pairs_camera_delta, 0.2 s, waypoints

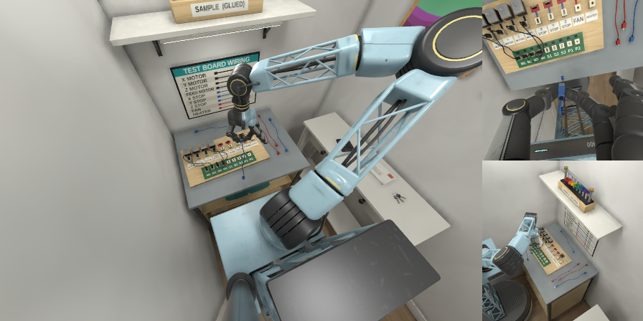R 3 -103 755, 1 57 82, 99 -9 5, 10, tips 0 -20 176, 30 94 177, 0 13 176, -30 107 171. Base. Camera 901, 0 -54 -84

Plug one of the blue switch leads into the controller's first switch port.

position x=+5 y=+4 z=+0 rotation rx=+0.0 ry=+3.7 rz=+5.9 grip=-10 thumb thumb_x=+0 thumb_y=+8 thumb_z=-2 index index_x=+0 index_y=+1 index_z=-1 middle middle_x=+0 middle_y=-11 middle_z=-4 ring ring_x=+0 ring_y=+0 ring_z=+0 | base forward=+0 left=+0 turn_left=+0.0
